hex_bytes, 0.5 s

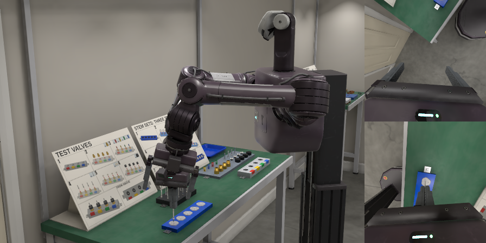R -42 631 1465, 0 100 0, -96 0 29, 1. L -50 459 1171, -24 96 12, 97 25 -2, 110. Base. Camera 1519, 0 22 97, 100 2 0

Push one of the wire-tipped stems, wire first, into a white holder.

800802836800800800FFF800800800800800800000800800800
